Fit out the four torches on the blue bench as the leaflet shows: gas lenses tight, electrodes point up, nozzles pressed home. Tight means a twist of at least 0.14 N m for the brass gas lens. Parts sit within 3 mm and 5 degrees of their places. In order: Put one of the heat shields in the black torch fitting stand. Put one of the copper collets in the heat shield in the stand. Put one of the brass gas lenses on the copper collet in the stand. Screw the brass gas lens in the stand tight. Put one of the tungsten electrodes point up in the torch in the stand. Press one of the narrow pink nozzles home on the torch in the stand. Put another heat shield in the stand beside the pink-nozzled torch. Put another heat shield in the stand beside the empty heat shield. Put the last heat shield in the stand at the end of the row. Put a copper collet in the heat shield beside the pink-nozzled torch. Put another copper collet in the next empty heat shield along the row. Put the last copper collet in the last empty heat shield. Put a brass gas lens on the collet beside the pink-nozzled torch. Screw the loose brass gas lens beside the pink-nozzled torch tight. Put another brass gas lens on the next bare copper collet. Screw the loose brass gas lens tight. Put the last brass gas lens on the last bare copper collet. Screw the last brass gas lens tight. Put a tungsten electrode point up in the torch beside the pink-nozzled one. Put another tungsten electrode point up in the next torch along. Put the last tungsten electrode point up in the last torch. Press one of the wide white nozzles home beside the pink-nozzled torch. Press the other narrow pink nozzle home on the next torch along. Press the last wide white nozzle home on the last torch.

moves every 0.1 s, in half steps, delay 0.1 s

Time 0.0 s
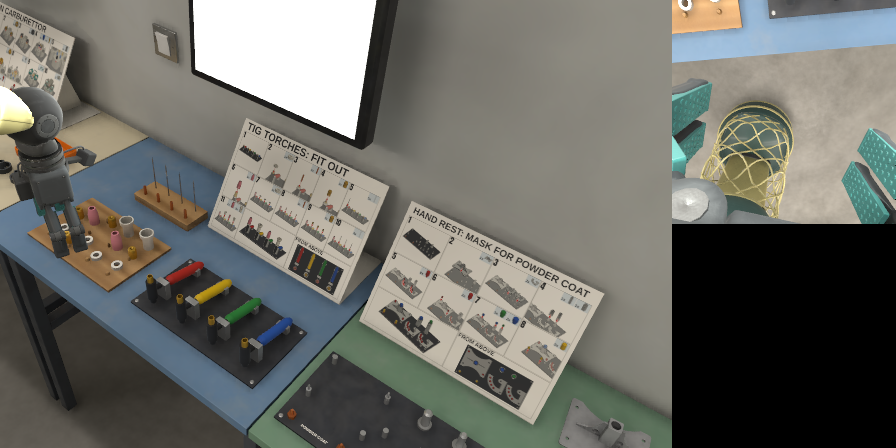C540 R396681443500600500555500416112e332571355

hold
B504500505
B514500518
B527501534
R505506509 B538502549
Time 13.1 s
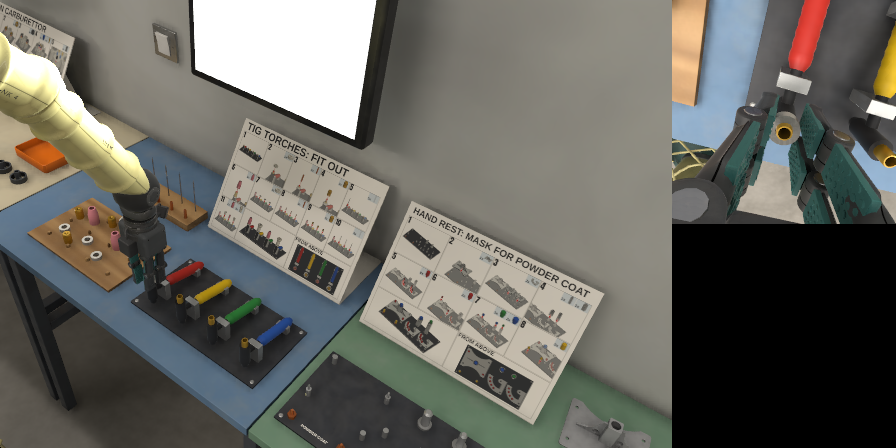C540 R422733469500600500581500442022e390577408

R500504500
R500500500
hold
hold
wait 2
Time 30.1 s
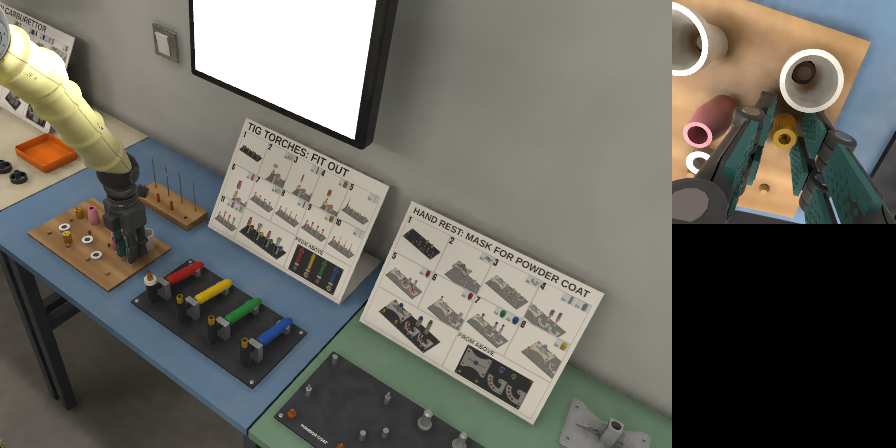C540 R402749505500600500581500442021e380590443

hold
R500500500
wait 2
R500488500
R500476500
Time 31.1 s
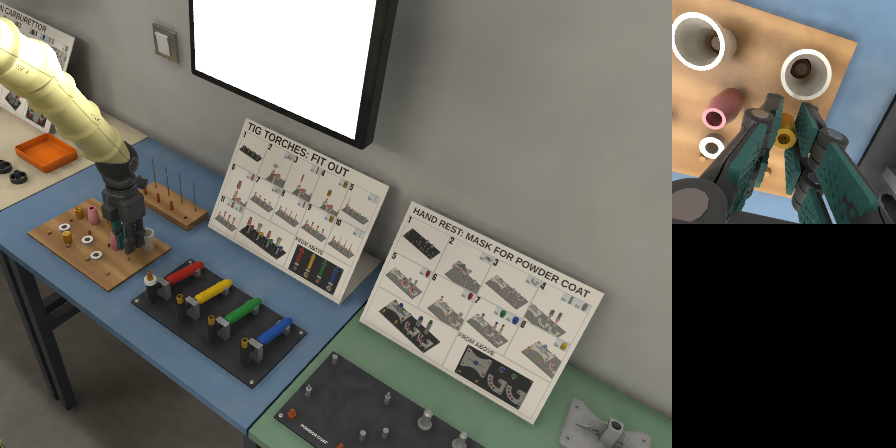C540 R402741505500600500581500442014e378586437

R516428475500500500500
R525438458
R531448447
R533458440
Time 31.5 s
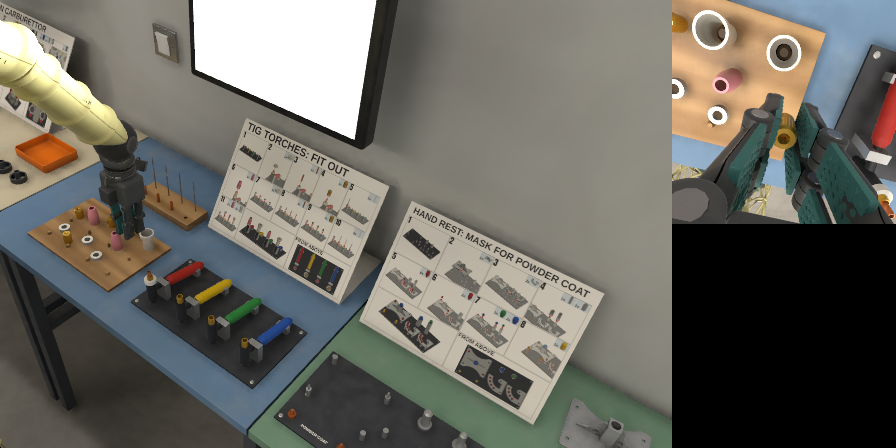C540 R405726499500600500581500442014e377579423

R536466439
R537472434
R539480434
R537488434
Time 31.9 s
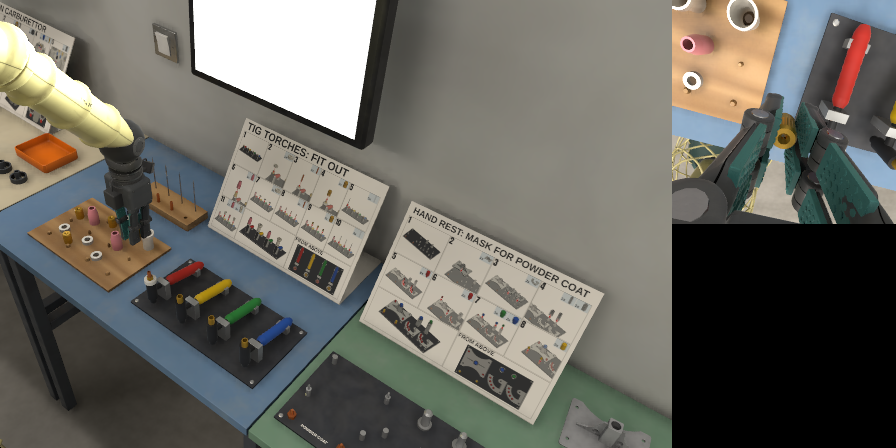C540 R413718486500600501581501442014e380574408

R533498442
R528506451
R519516465
R512522476
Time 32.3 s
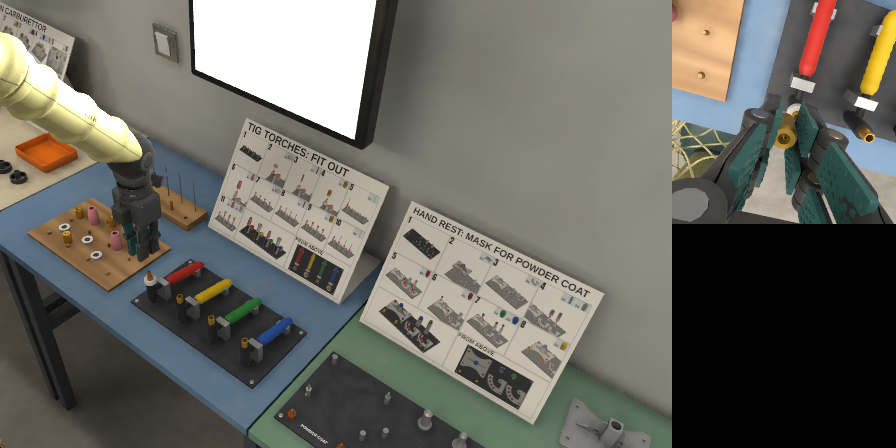C540 R420717473499600500581501442014e383572398

R506524487
R500520496
R498510501
R498502501
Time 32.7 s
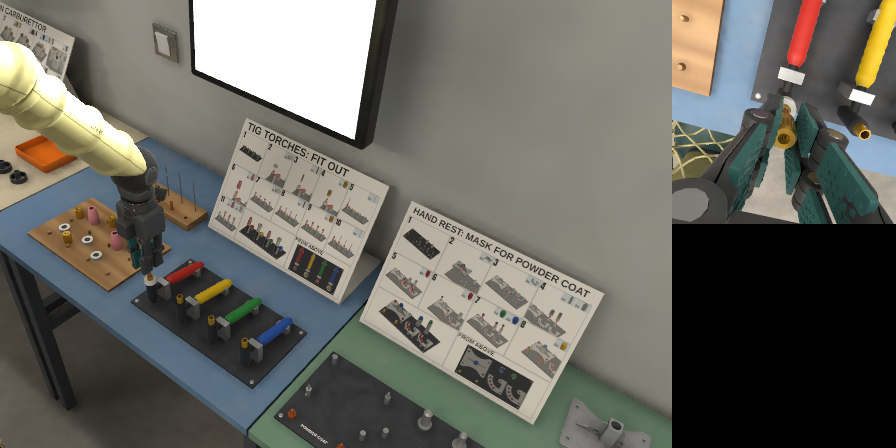C540 R422722469500600500581500442014e385573399

hold
hold
R500500500
R500504500
R500506500
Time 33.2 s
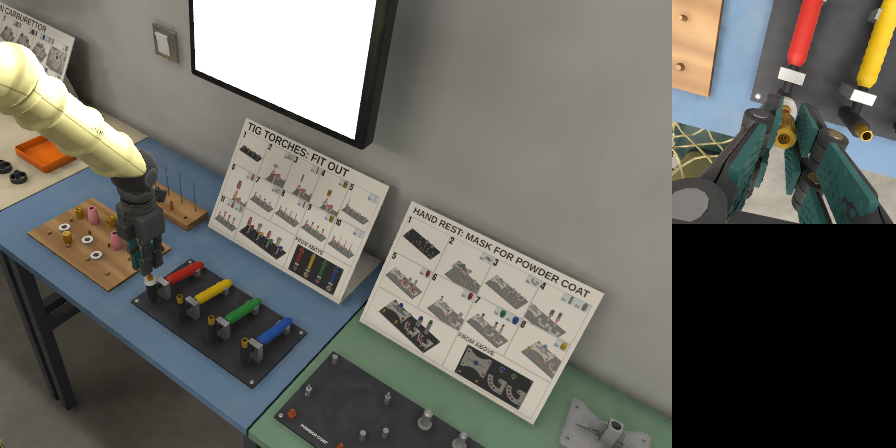C540 R422722469500600500581500442014e385573400

R500508500
R498508501
R498508501
R500508500
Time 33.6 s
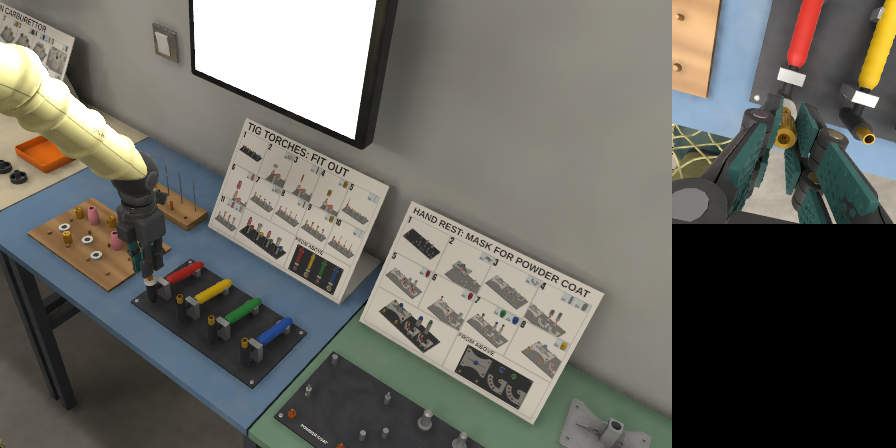C540 R422724469500600500581500442014e386574401

R500508500
R500508500
R498506501
R498504501
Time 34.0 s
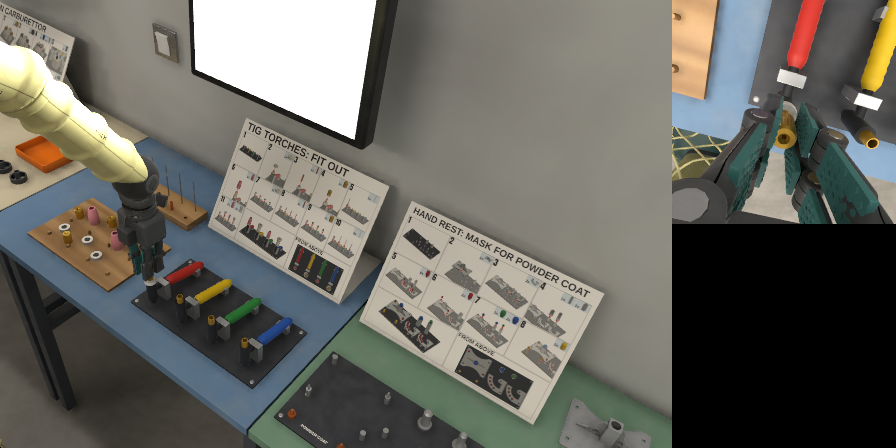C540 R422726469500600500581500442014e387575402

R498504501
hold
R500502500
R500502500
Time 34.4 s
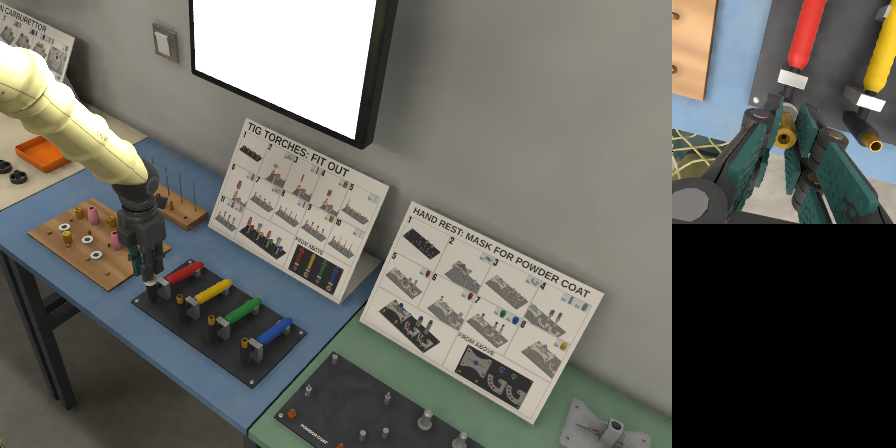C540 R422727469500600500581500442014e387575403

R500502500
R500504500
hold
R498502501
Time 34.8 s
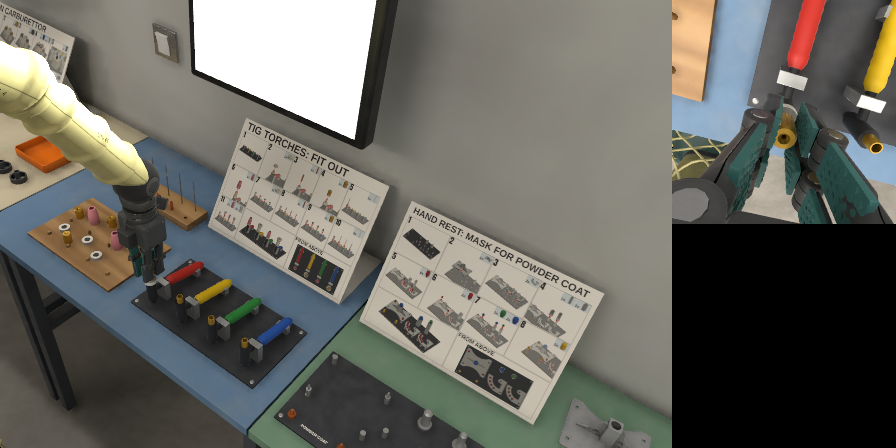C540 R422728469500600500581500442014e388575404

R498502501
R500504500
hold
R500500500
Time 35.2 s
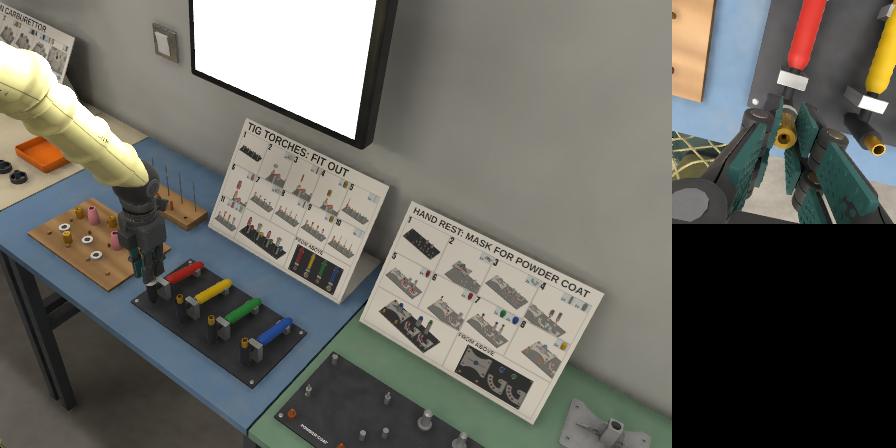C540 R422728469500600500581500442014e388575404

hold
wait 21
R500500500500504500500
R500500500500516500500
R500500500500526500500
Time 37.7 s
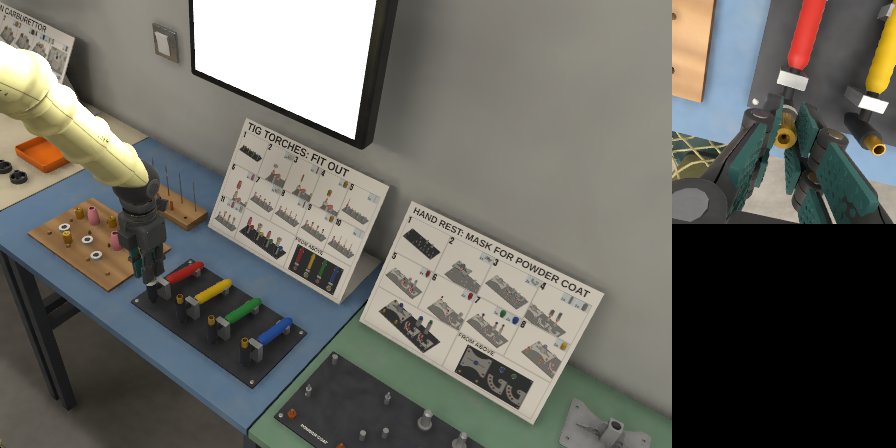C540 R422728469500600500581500441014e388575404

R500500500500530500500
R500500500500530500500
R500500500500530500500
R500500500500530500500
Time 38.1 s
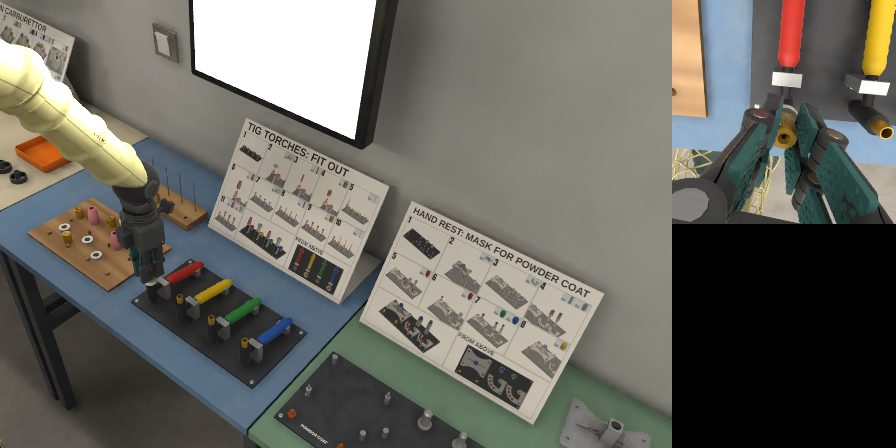C540 R422728469500600500567500425014e383575408

R500500500500530500500
R500500500499530498500
R500500500499530498500
R500500500500530500500
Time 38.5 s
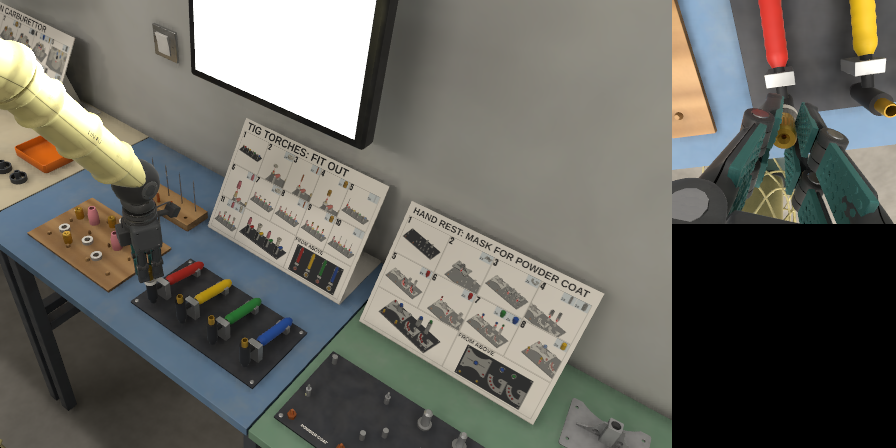C540 R422728469500600500548500412014e378574412

R500500500500530500500
R500500500500530500500
R498500501500530500500
R498500501500530500500
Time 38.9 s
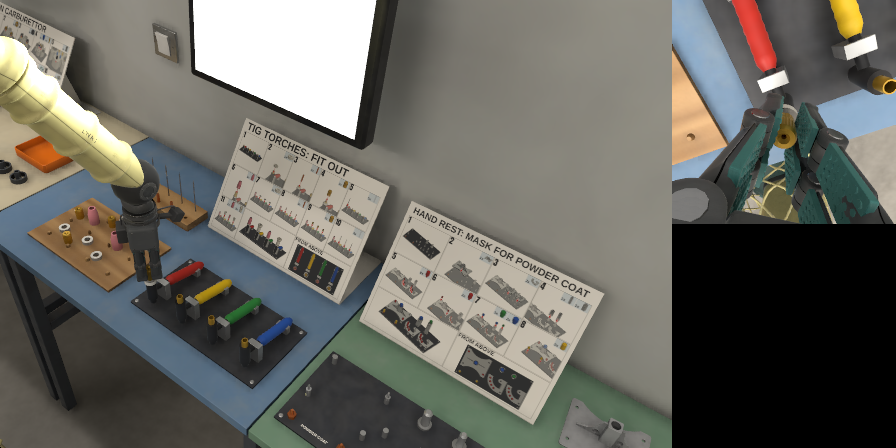C540 R422728469500600500526500403014e374575415

R500500500500530500500
R500500500500530500500
R500500500500530500500
R500500500500526500500
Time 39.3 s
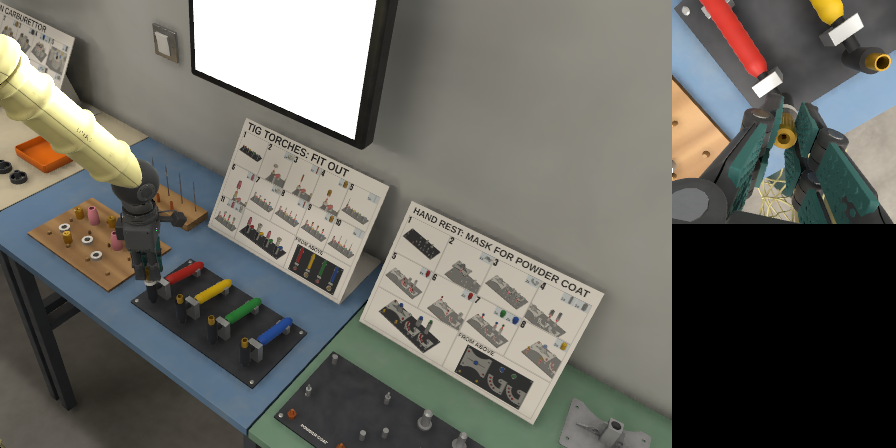C540 R422728469500600500503500400014e369575419

R500500500500516500500
hold
hold
R500500500500500500514
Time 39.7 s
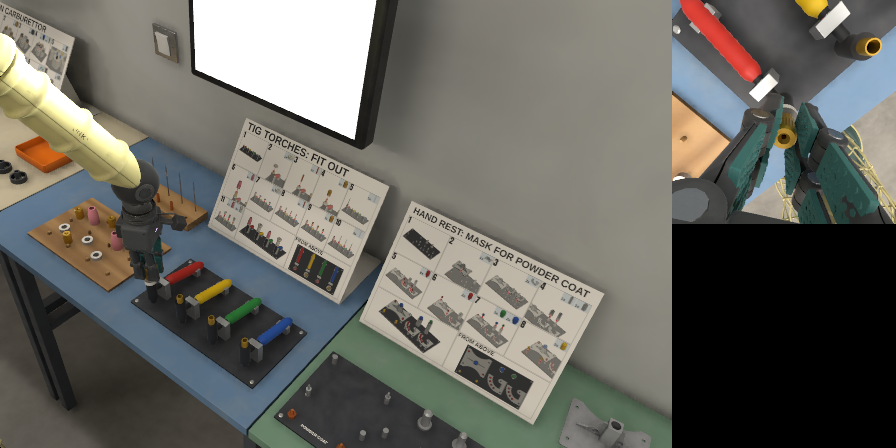C540 R422728469500600500490500400014e366575421

R500500500500500500509
hold
hold
hold
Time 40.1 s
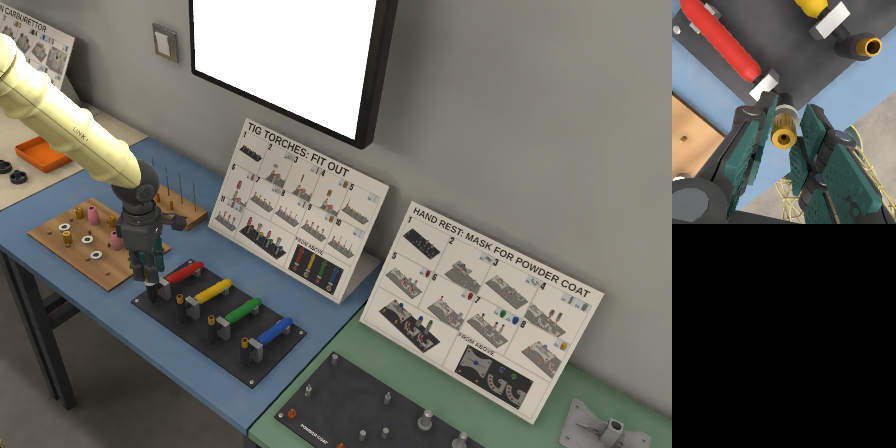C540 R422728469500600500490500400023e366575421

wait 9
R500500500500492500500
R500500500500470500500
R498500501500448500500
R500498500500440500500
